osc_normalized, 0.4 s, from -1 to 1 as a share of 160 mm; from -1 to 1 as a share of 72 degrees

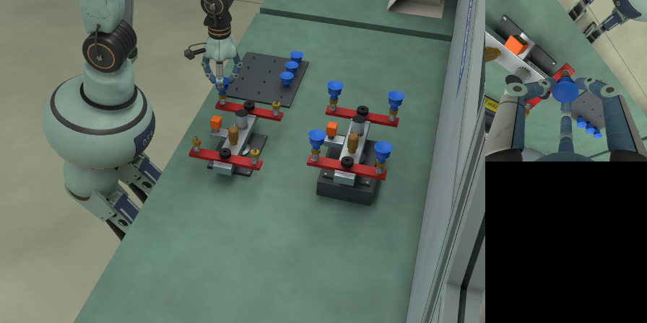R 288 5 151, 0 0 -100, -26 97 0, 34, tips 0 -26 146, 20 12 146, -22 13 147. Base. Camera 808 -1449 1230, -23 71 -66, 96 30 -1

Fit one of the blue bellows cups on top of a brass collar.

[0.001, 0.002, 0.023, 0.000, 0.000, 0.000, 0.41, 0.000, -0.077, 0.021, 0.078, 0.053, 0.025, -0.090, 0.048, 0.028, 0.000, 0.000, 0.000]
